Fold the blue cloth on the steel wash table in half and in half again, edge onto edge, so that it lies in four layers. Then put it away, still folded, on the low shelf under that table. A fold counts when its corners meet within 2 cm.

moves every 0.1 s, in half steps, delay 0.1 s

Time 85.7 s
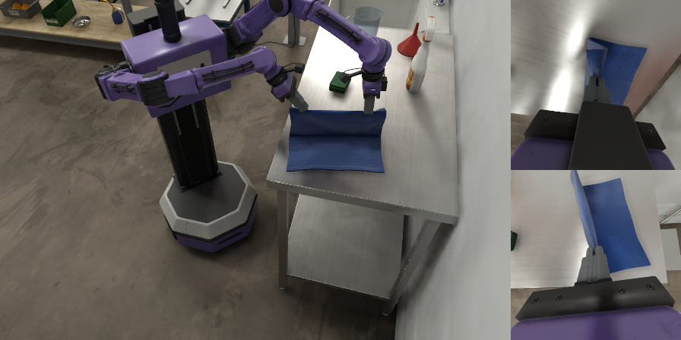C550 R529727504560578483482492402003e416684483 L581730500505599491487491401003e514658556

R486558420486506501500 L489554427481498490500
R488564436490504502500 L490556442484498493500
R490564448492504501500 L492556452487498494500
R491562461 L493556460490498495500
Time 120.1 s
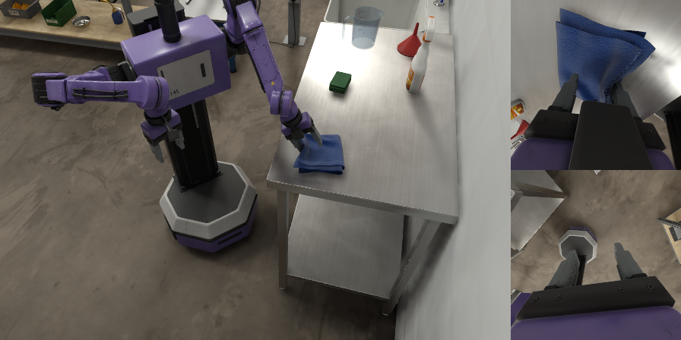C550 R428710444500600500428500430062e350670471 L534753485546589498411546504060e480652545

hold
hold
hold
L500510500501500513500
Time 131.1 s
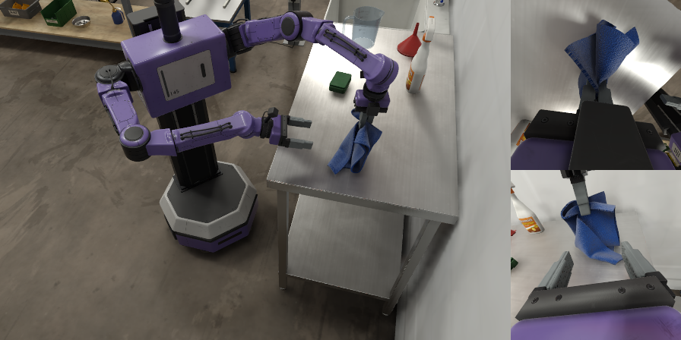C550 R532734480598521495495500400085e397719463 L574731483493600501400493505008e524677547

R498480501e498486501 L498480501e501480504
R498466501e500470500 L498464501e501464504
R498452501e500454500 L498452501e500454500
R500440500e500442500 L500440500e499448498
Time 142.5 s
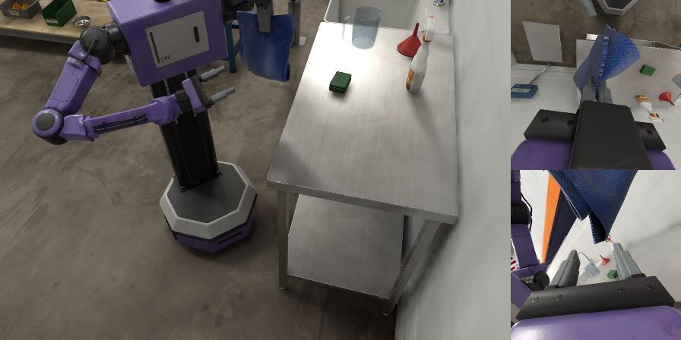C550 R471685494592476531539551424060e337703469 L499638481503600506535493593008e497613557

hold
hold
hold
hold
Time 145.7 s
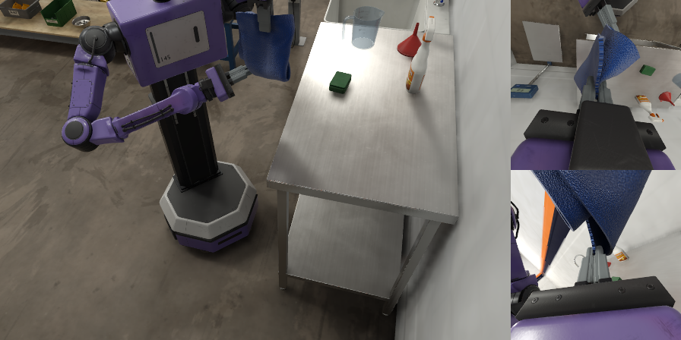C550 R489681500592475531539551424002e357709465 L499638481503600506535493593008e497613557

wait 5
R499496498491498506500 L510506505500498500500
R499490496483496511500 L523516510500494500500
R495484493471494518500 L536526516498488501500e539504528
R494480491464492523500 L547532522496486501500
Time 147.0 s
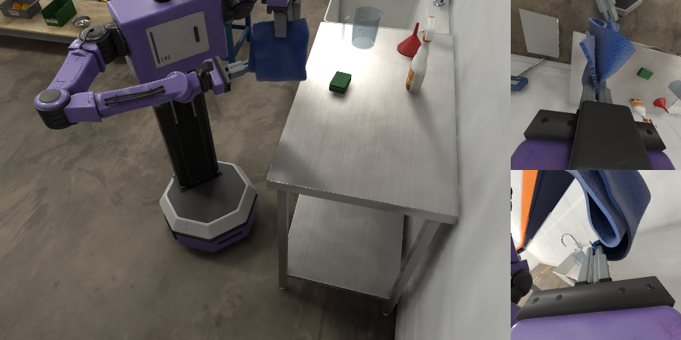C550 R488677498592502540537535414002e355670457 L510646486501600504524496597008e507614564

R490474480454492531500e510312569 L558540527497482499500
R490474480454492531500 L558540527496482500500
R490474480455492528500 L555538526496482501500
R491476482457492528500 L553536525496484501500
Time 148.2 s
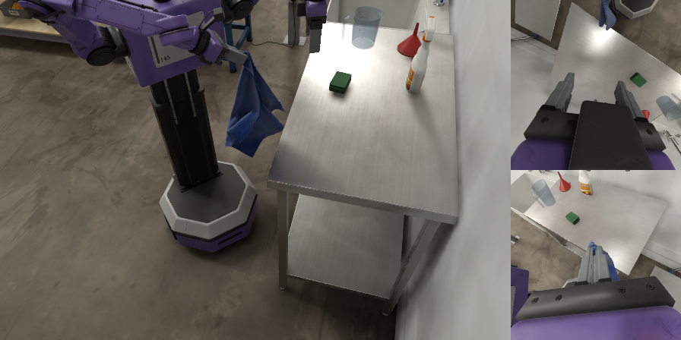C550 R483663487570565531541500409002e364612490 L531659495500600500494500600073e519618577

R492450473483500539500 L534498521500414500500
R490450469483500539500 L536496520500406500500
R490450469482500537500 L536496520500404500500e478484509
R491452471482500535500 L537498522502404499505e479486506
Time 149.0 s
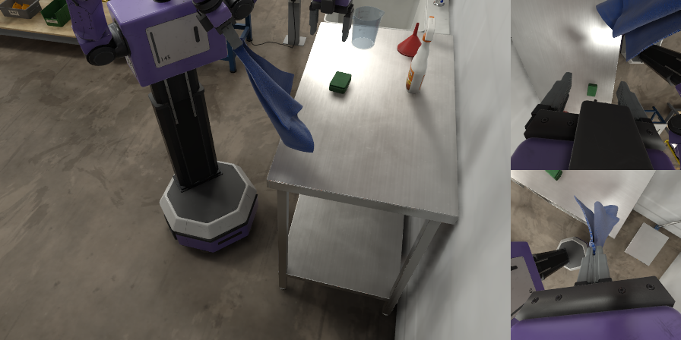C550 R480647478536592515540500408002e385609503 L543659503500600500410500544081e510612580

L519522521507408508500
L512530521514412518500
L509538522522418534500
L504542520525424548500
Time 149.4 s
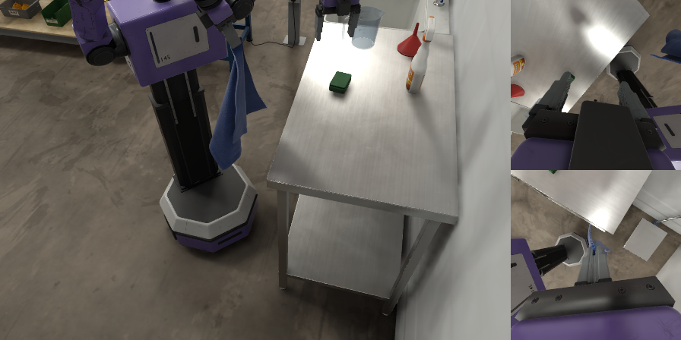C550 R479646477532594513540499408002e386609503 L547663507494600502403495477085e506610577

R504500500 L498548518526428556500
L495552515528430560500
L491558514529430562500
L488560513529430562500
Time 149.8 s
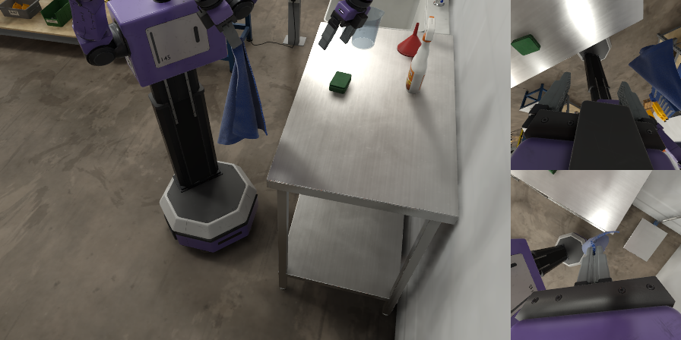C550 R480646477532594513540499408002e386609503 L547672510459591508430474433085e514617569

L487562510528428560500
L490562506528428560500
L491562506528428560500
L495560504528430560500
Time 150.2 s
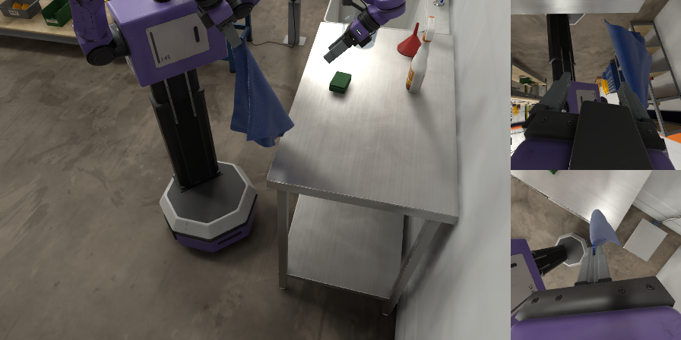C550 R480646477532594513540499408002e386609503 L545683512427568496479471407085e525626570

L497556503524432557500
L499552503522438551500
L498540501518450540500
L500530500514464529500
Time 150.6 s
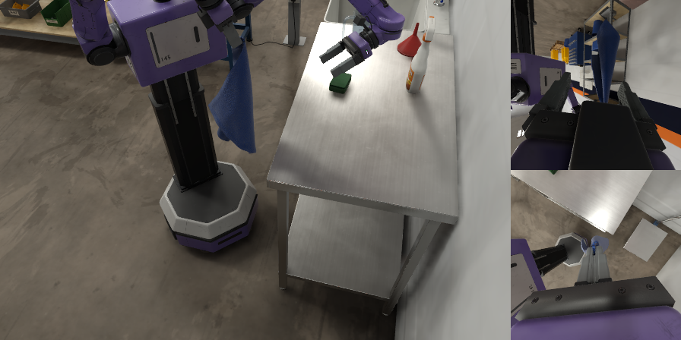C550 R480646477532594513540499409002e386609503 L545694513414540469529489405085e533634576

L500516500508480516500
hold
hold
hold
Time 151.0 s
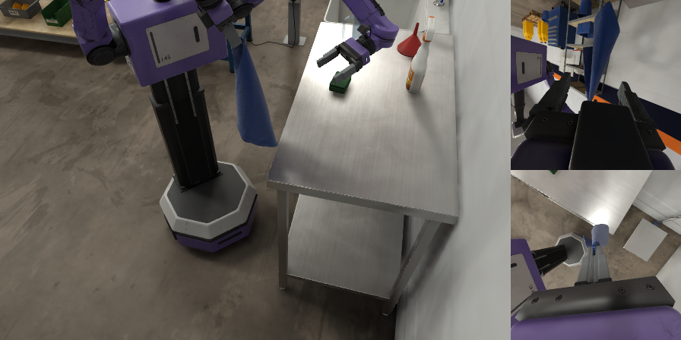C550 R480646477532594513540499408002e386609503 L545698513415531457545500411085e535636579

hold
hold
hold
hold
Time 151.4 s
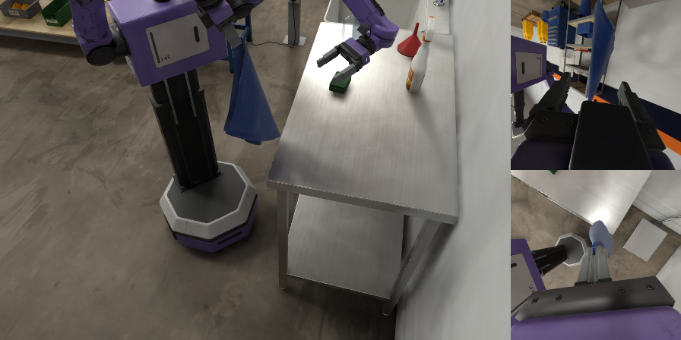C550 R480646477532594513540499408002e386609503 L545698513415531457545500411085e535636579

hold
hold
hold
hold
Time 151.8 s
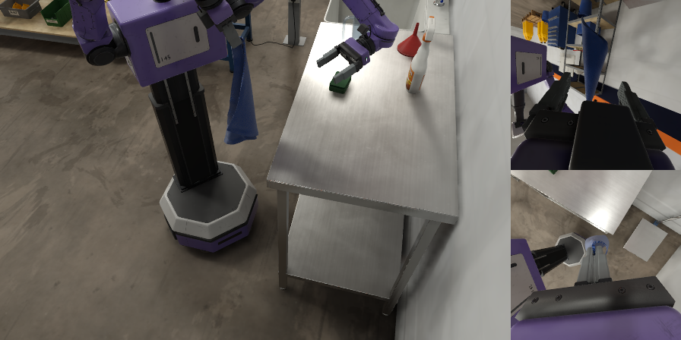C550 R480646477532594513540499408002e386609503 L545698513415531457545500411085e535636579

hold
hold
hold
hold
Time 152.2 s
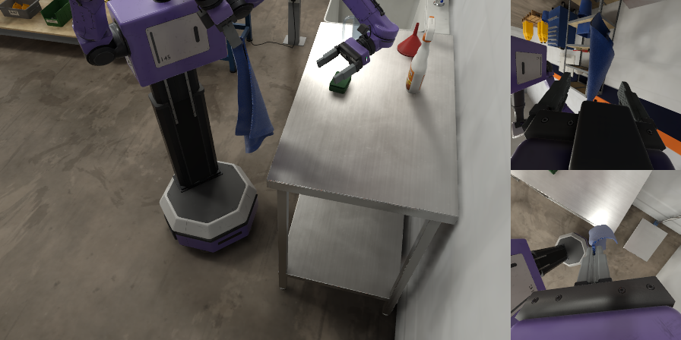C550 R480646477532594513540499408002e386609503 L545698513415531457545500411085e535636579

hold
hold
hold
hold
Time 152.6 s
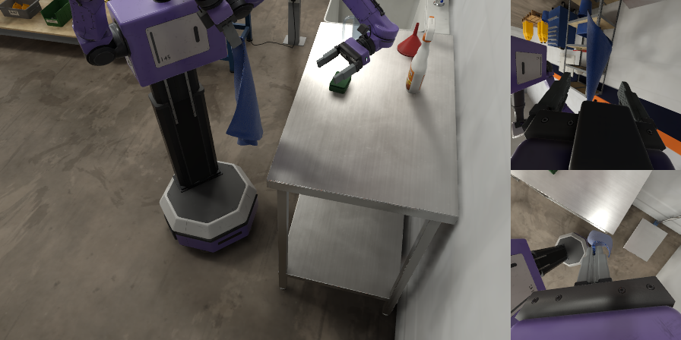C550 R480646477532594513540499408002e386609503 L545698513415531457545500411085e535636579

hold
hold
hold
hold
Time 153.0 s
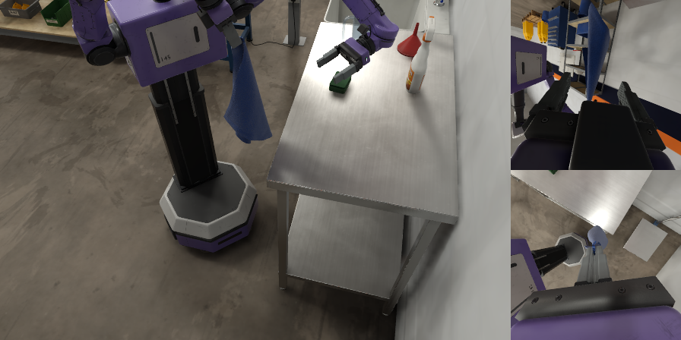C550 R480646477532594513540499408002e386609503 L545698513415531457545500411085e535636579

hold
hold
hold
hold
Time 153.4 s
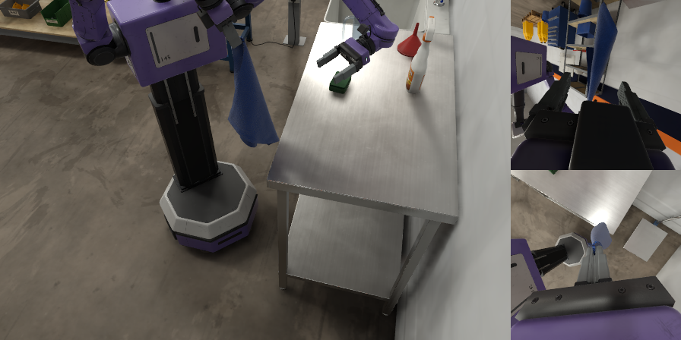C550 R480646477532594513540499408002e386609503 L545698513415531457545500411085e535636579

hold
hold
hold
hold
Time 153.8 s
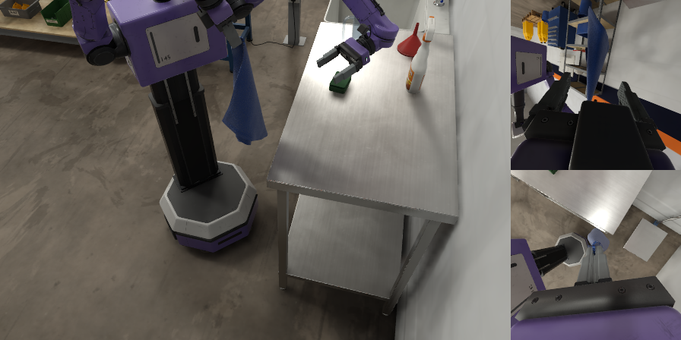C550 R480646477532594513540499408002e386609503 L545698513415531457545500411085e535636579

hold
hold
hold
hold
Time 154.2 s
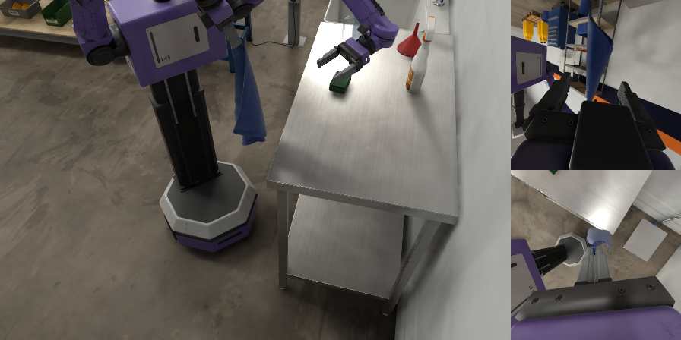C550 R480646477532594513540499408002e386609503 L545698513415531457545500411085e535636579

hold
hold
hold
hold
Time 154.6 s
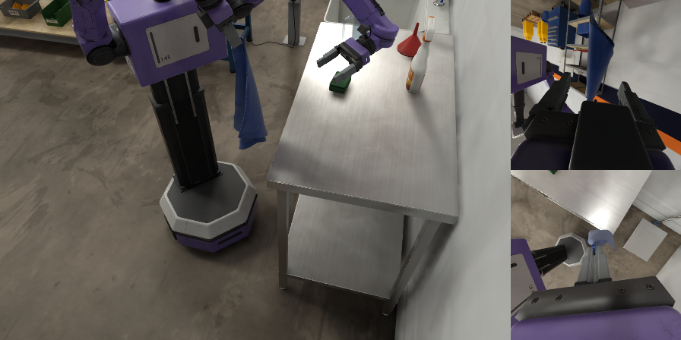C550 R480646477532594513540499408002e386609503 L545698513415531457545500411085e535636579

hold
hold
hold
hold
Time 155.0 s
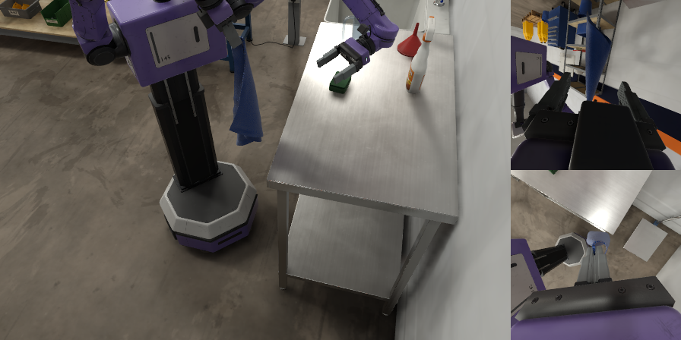C550 R480646477532594513540499408002e386609503 L545698513415531457545500411085e535636579

hold
hold
hold
hold
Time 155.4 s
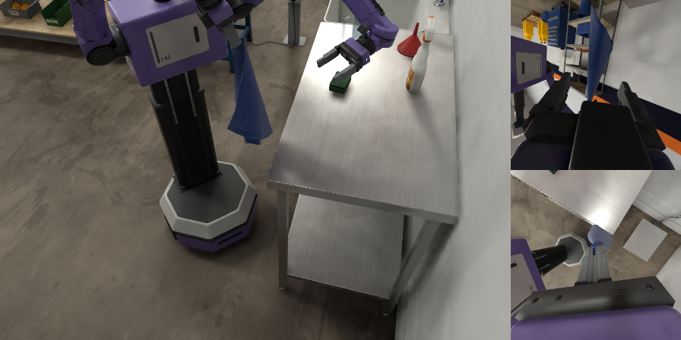C550 R480646477532594513540499408002e386609503 L545698513415531457545500411085e535636579

hold
hold
hold
hold
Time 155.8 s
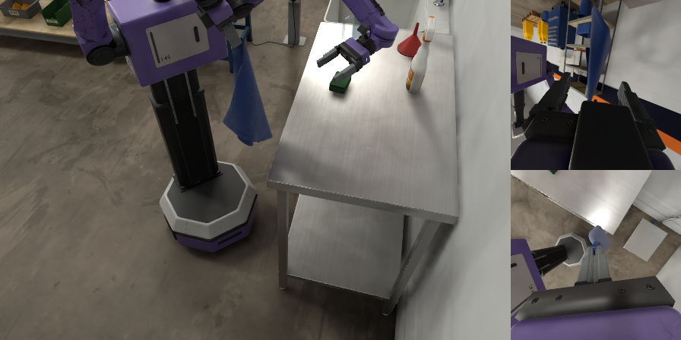C550 R480646477532594513540499408002e386609503 L545698513415531457545500411085e535636579

hold
hold
hold
hold
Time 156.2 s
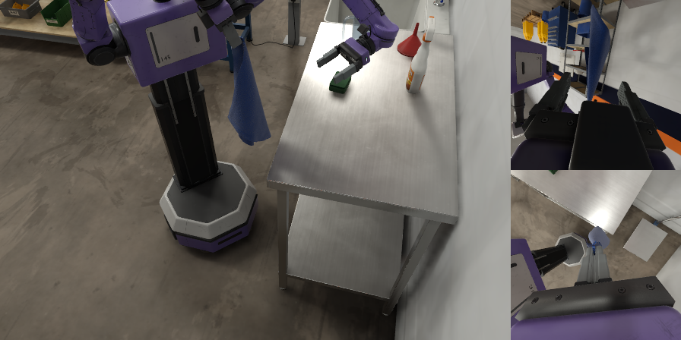C550 R480646477532594513540499408002e386609503 L545698513415531457545500411085e535636579

hold
hold
hold
hold
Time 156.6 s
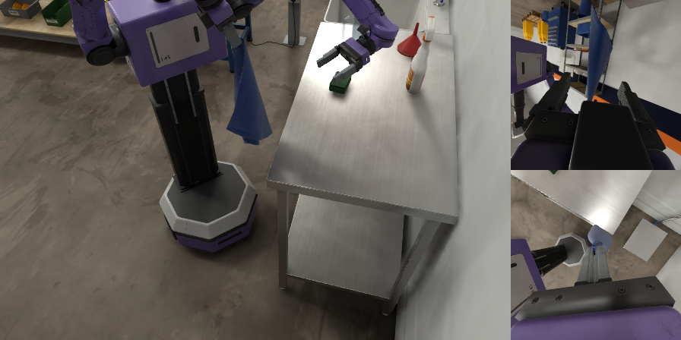C550 R480646477532594513540499408002e386609503 L545698513415531457545500411085e535636579

hold
hold
hold
hold
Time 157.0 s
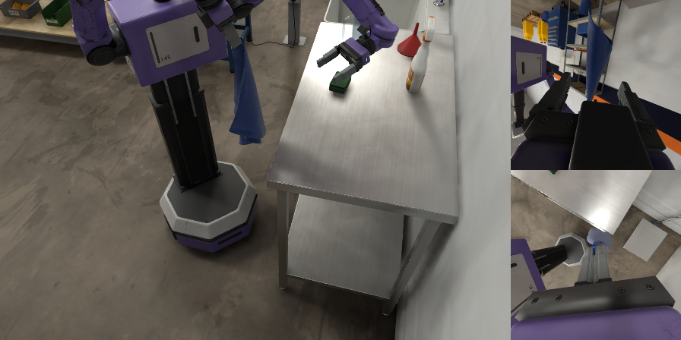C550 R480646477532594513540499408002e386609503 L545698513415531457545500411085e535636579

hold
hold
hold
hold
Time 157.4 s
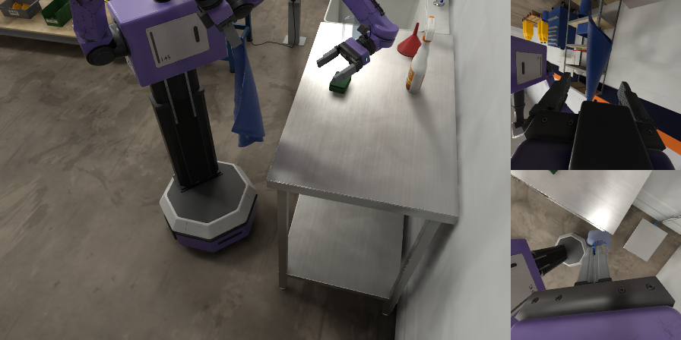C550 R480646477532594513540499408002e386609503 L545698513415531457545500411085e535636579

hold
hold
hold
hold
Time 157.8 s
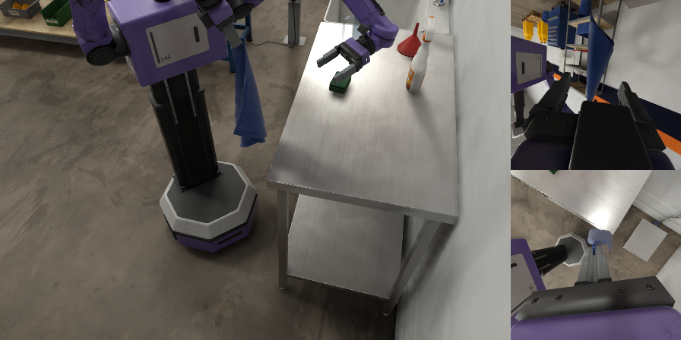C550 R480646477532594513540499408002e386609503 L545698513415531457545500411085e535636579

hold
hold
hold
hold
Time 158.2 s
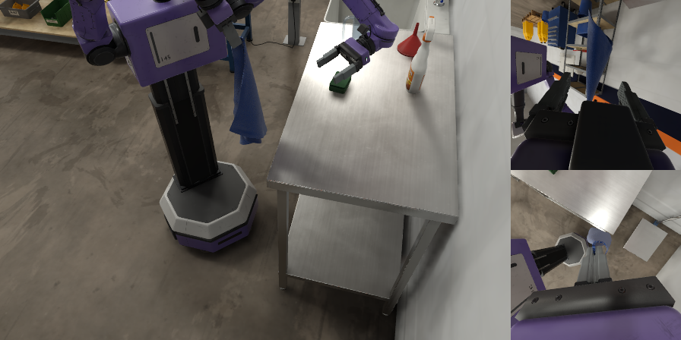C550 R480646477532594513540499408002e386609503 L545698513415531457545500411085e535636579

hold
hold
hold
hold
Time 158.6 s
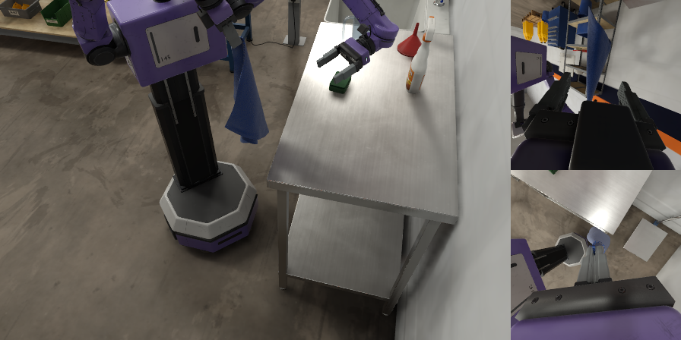C550 R480646477532594513540499408002e386609503 L545698513415531457545500411085e535636579

hold
hold
hold
hold
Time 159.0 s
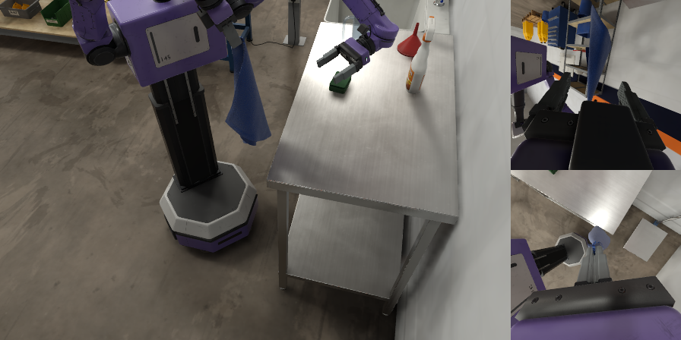C550 R480646477532594513540499408002e386609503 L545698513415531457545500411085e535636579

hold
hold
hold
hold
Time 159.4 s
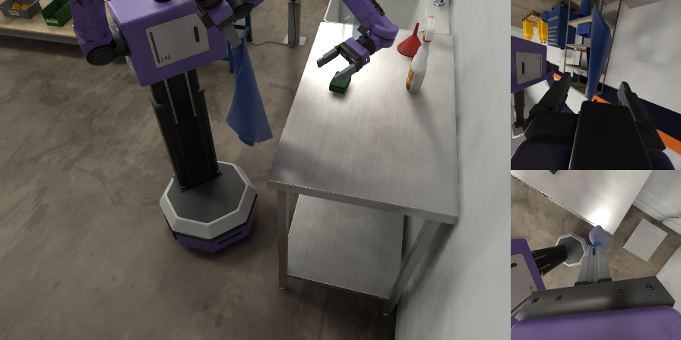C550 R480646477532594513540499408002e386609503 L545698513415531457545500411085e535636579

hold
hold
hold
hold
